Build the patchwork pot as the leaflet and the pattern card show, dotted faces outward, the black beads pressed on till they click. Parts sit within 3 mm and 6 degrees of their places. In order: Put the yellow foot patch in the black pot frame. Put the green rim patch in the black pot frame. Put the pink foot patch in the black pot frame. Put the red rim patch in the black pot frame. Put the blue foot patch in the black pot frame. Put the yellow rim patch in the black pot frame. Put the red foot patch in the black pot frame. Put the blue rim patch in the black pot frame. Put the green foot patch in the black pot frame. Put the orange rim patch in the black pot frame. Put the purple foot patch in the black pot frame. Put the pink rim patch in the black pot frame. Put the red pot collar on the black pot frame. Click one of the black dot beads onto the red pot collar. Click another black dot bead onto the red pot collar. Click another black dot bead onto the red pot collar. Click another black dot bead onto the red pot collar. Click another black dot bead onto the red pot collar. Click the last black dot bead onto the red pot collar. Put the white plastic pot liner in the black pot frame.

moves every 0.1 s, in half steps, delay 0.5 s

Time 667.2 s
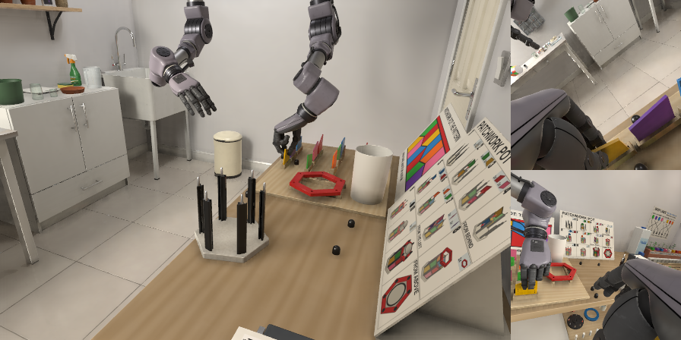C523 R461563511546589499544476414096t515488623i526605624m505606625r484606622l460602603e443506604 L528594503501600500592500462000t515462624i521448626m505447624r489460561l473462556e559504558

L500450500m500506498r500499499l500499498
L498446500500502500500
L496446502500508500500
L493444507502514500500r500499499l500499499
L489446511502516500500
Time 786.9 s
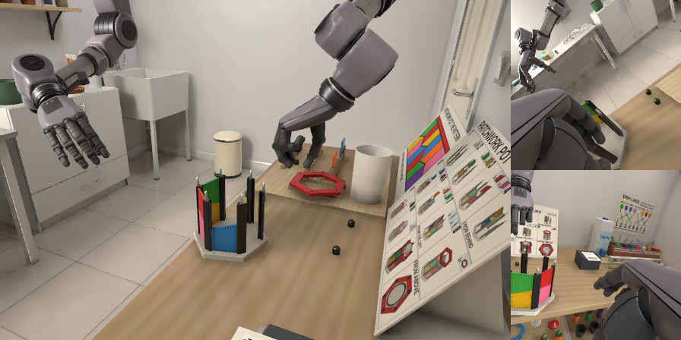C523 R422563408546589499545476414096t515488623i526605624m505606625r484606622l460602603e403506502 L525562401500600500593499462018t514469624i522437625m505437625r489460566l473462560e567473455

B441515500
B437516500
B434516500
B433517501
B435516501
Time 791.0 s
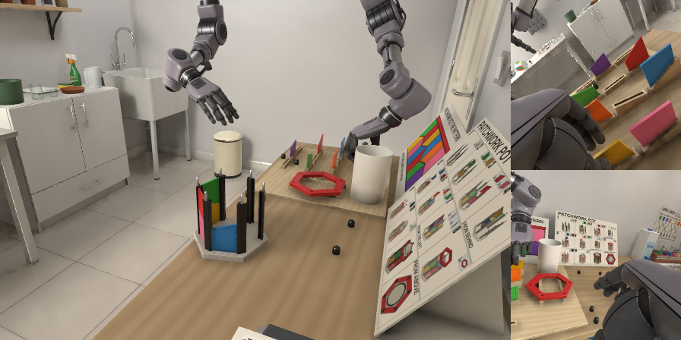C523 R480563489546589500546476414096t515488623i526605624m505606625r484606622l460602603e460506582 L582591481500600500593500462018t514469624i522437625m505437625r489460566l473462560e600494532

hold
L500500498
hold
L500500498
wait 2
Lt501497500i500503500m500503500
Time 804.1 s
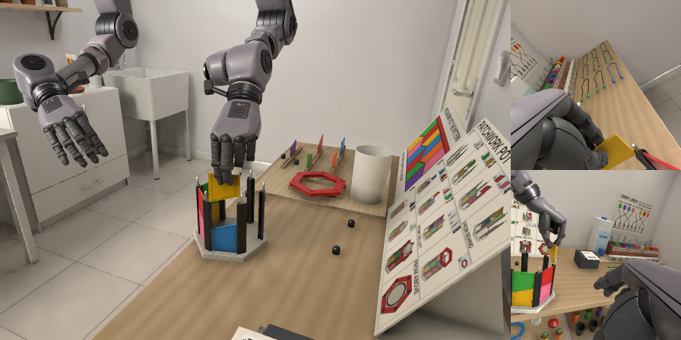C523 R420563410546589499544476414096t515488623i526605624m505606625r484606622l460602603e402506504 L490564384497600491518509598000t515460624i521446625m505447625r488457556l472460551e515501488

L500508500
L500506500
L500506500
L500506500
L500506500t502486495i499510495
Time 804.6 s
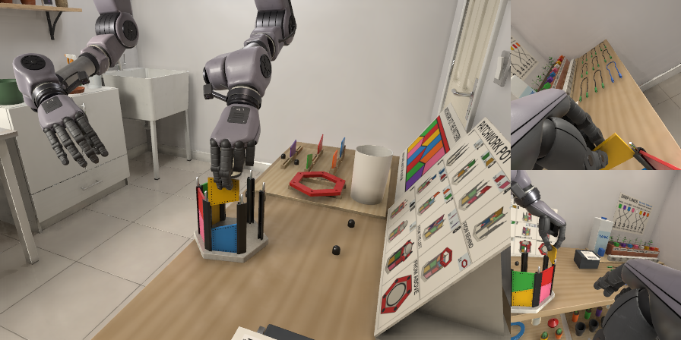C523 R420563410546589499544476414096t515488623i526605624m505606625r484606622l460602603e402506504 L489566384497600491518509598000t515460624i521446625m505447625r488457556l472460551e514501488

L500506500
L500506500
L500506500
L500508500
L500508500
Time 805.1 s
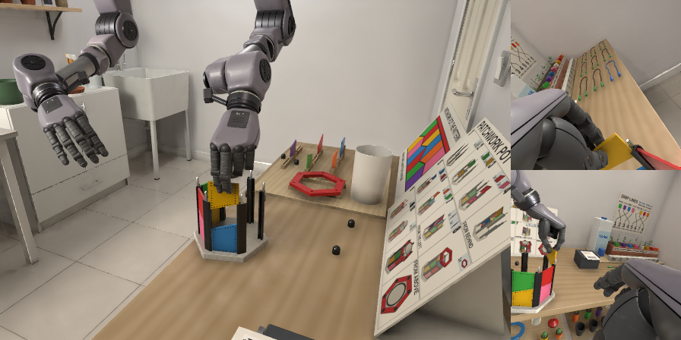C523 R420563410546589499544476414096t515488623i526605624m505606625r484606622l460602603e402506504 L489569384497600491518509598000t515461624i521447625m505447625r488457556l472460551e514501488

L500508500
L500508500
L500508500
L500508498
L500510498
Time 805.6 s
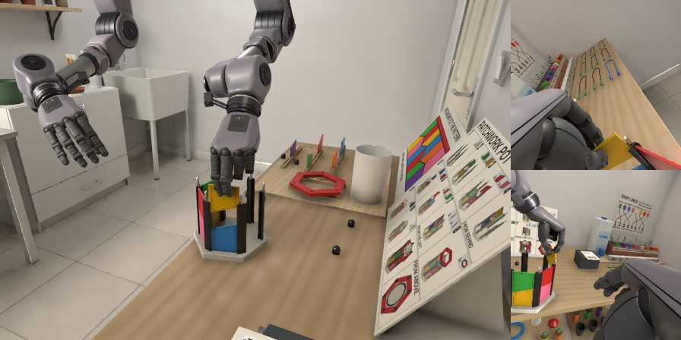C523 R420563410546589499544476414096t515488623i526605624m505606625r484606622l460602603e402506504 L489570384497600491518509598000t515461624i521447625m505447625r488457556l472460551e513501487

L500510500
L500498500
L500492500
hold
hold
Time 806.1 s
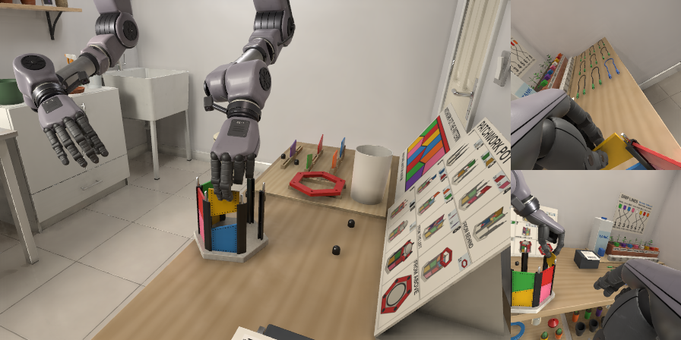C523 R420563410546589499544476414096t515488623i526605624m505606625r484606622l460602603e402506504 L489573384497600491518509598000t515461624i521447624m505447625r488457556l472460551e513502487

hold
hold
hold
L500502500500500496500
L498504500498500496500
L498506500
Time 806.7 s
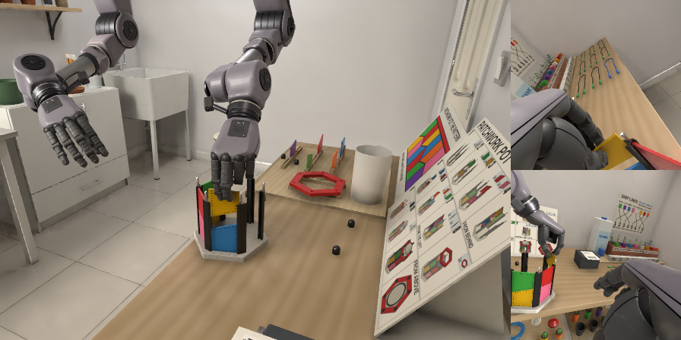C523 R420563410546589499544476414096t515488623i526605624m505606625r484606622l460602603e402506504 L489572384497600491518509598000t515461624i521447624m505447625r488457556l472460551e513502487

L500508500
L500510498500500498500
L500510498
L500510500
L500510500
L500510500
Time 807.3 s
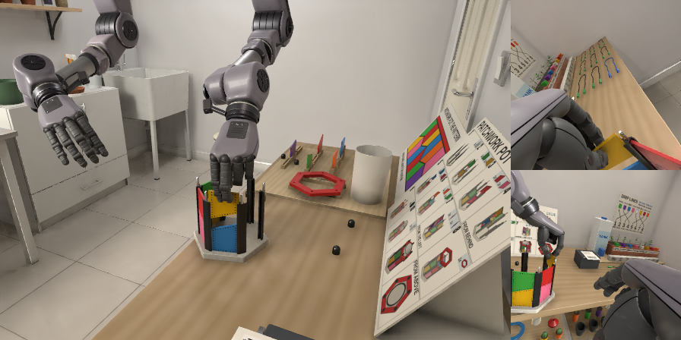C523 R420563410546589499544476414096t515488623i526605624m505606625r484606622l460602603e402506504 L489573384499600490518510598000t515461624i521447624m505447625r488457556l472460551e512502487

L500510500
L500510500
L500510500
L500512500
L500510500
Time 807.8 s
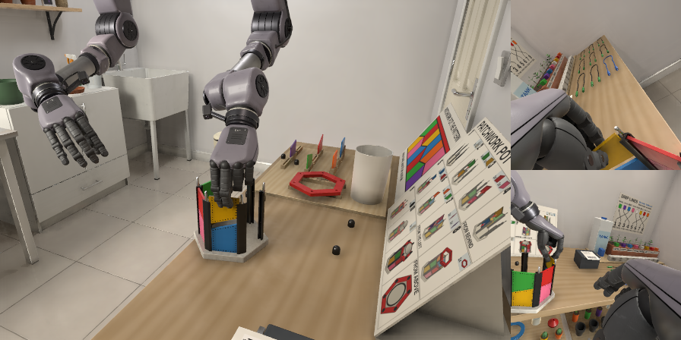C523 R420563410546589499544476414096t515488623i526605624m505606625r484606622l460602603e402506504 L489576384500600491519509598000t515461624i521447624m505447625r488457556l472460551e511502486

hold
hold
Lt501490497i500506498m500503499
Lt500498500i500501500m500501500
Lt500501500i500499500m500499500
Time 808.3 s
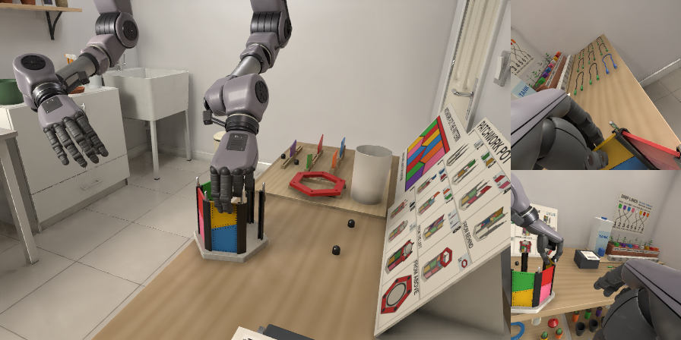C523 R420563410546589499544476414096t515488623i526605624m505606625r484606622l460602603e402506504 L489579384499600490519509598000t515461624i521447624m505447625r488457556l472460551e511503485

hold
Lt500500499i500499499m500499499
Lt500501500i500499500m500499500
Lt500503500i500496500m500496500
Lt500508500i501493500m500492500r500501504l500501503
Lt500506500i501494500r500502506l501502505
Li500496501r500503507l501502506
Li500498501r500501505l500501505
Lr500500504
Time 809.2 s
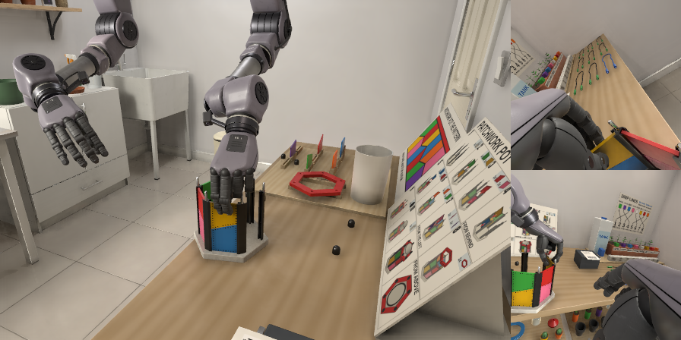C523 R420563410546589499544476414096t515488623i526605624m505606625r484606622l460602603e402506504 L489579384499600490519509598004t515463624i521444625m505445625r488457556l472460551e511503485

Ll500500502
hold
hold
L500492500
L500480500
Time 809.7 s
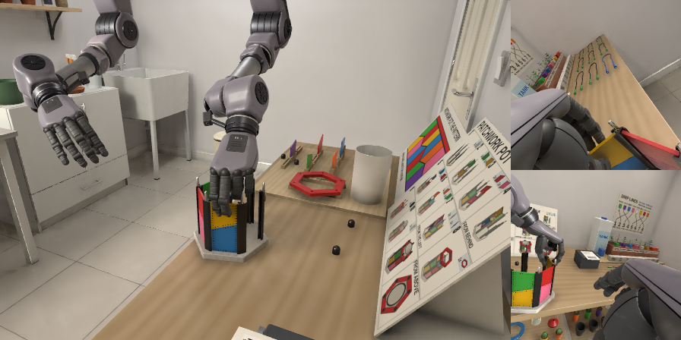C523 R420563410546589499544476414096t515488623i526605624m505606625r484606622l460602603e402506504 L489579384499600490519509598017t515470624i522437625m505437625r489460564l473462558e511503485

L500470500
L500464500
L498460500
L498464500
L500474498
L500484498
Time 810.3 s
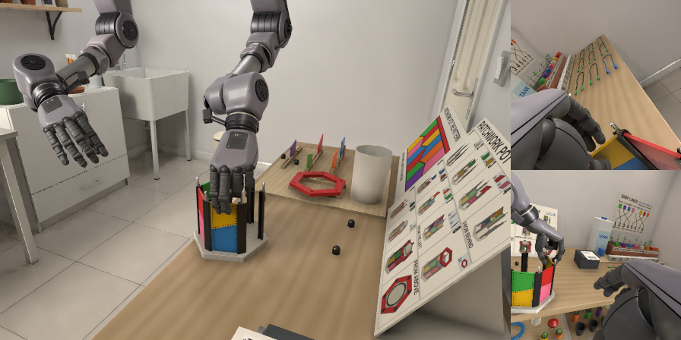C523 R420563410546589499544476414096t515488623i526605624m505606625r484606622l460602603e402506504 L489577384499600490519509598018t515470624i522437625m505437625r489460565l473462559e511502486

L500486500500510500500
L500482502502520500500
L506480501502528500500
L506478503502534500500
L511482511502536500500
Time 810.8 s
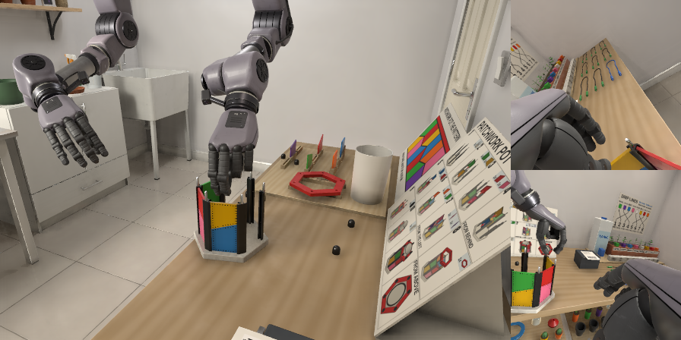C523 R420563410547589499544476414096t515488623i526605624m505606625r484606622l460602603e402506503 L489568384499600490518510598018t515470624i522437625m505437625r489460565l473462559e512501488

L513488515502536502500
L515494517502536502500
L518498519502538500500
L518500519502536500500
L520500518502536500500
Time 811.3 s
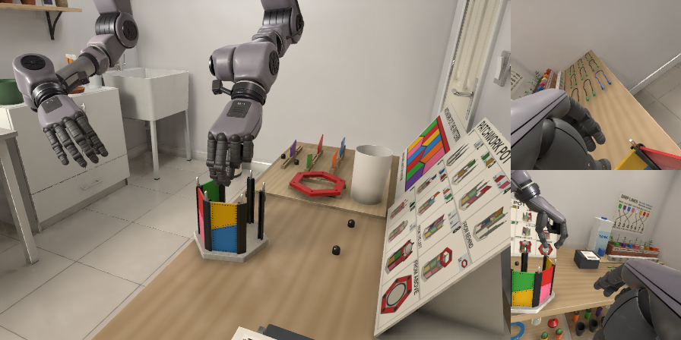C523 R420563410547589499544476414096t515488623i526605624m505606625r484606622l460602603e402506504 L490563385498600492541508591018t515470624i522437625m505437625r489460565l473462559e524499487

L520500518502536500500
L517500517502536500500
L518502519502538498500
L518502519502536498500
L516502519504536500500
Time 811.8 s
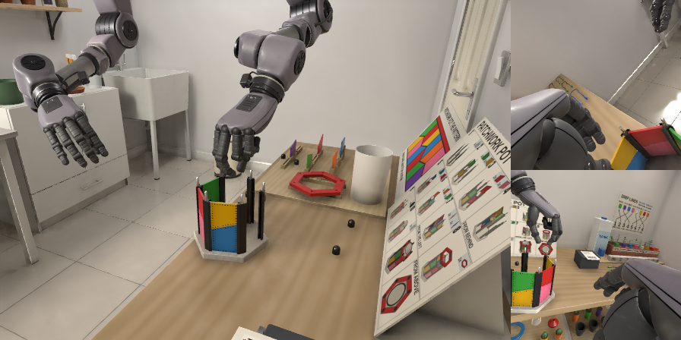C523 R420563410547589499544476414096t515488623i526605624m505606625r484606622l460602603e402506504 L494562389496600494567507574018t515470624i522437625m505437625r489460565l473462559e538494483

L516500519504534500500
L515500517502536498500
L518500519502536498500
L515500517502534500500
L518500519502536498500
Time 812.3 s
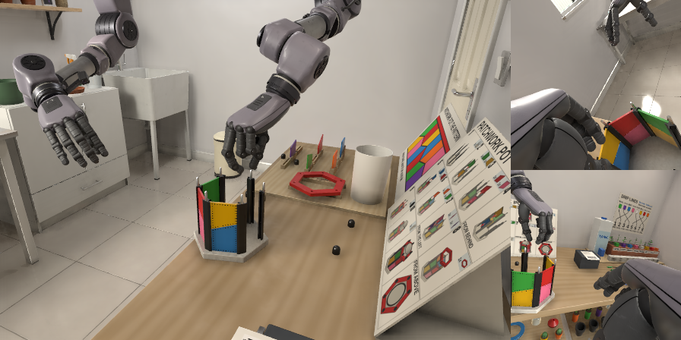C523 R420563410546589499544476414096t515488623i526605624m505606625r484606622l460602603e402506504 L499562395496600497590505544018t515470624i522437625m505437625r489460565l473462559e554485474

L516500519500536498500
L516500519500536498500
L516500519502536498500
L515500517502536498500
L513500517500534498500
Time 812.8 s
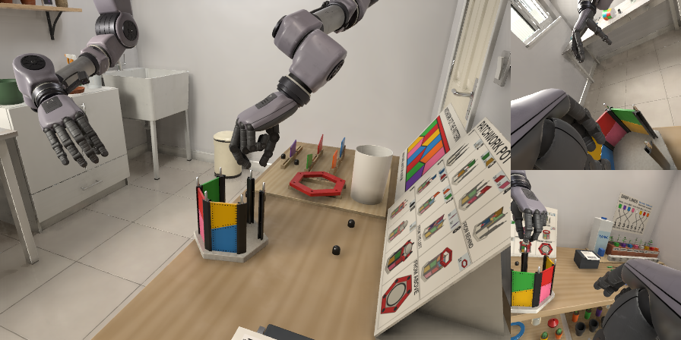C523 R420563410546589499544476414096t515488623i526605624m505606625r484606622l460602603e402506504 L504562400497600499599503511018t515470624i522437625m505437625r489460565l473462559e560480467

L513500515500530498500
L511500513502522498500
L507500507502514498500
L504502504500508500500
hold
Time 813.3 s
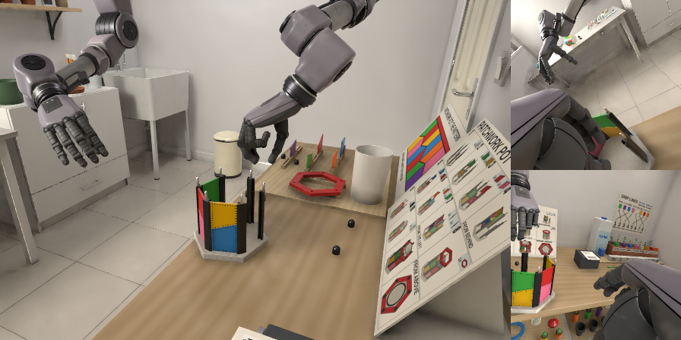C523 R420563410546589499544476414096t515488623i526605624m505606625r484606622l460602603e402506504 L507562405499600500598501480018t515470624i522437625m505437625r489460565l473462559e561479463

hold
hold
hold
B496500500
B489500500
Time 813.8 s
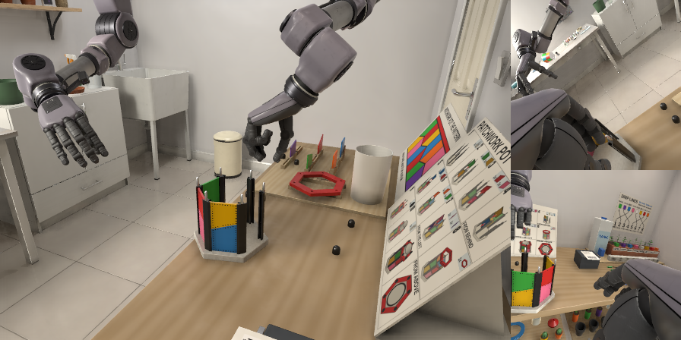C523 R420563410546589499544476414096t515488623i526605624m505606625r484606622l460602603e402506504 L510562408500600500593500462018t515470624i522437625m505437625r489460565l473462559e561480462

B480500500
B472500500
B464500500
B457500501
B451500501
B446501500
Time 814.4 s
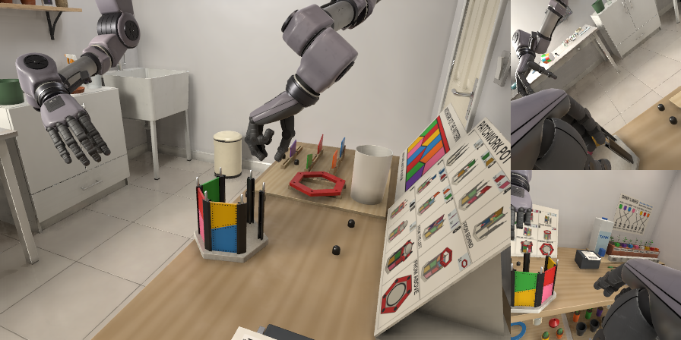C523 R421563412546589499544476414096t515488623i526605624m505606625r484606622l460602603e403506505 L511562410500600500593500462018t515470624i522437625m505437625r489460565l473462559e562480464

B441501500
B438500500
B434500501
B430500501
B430500500
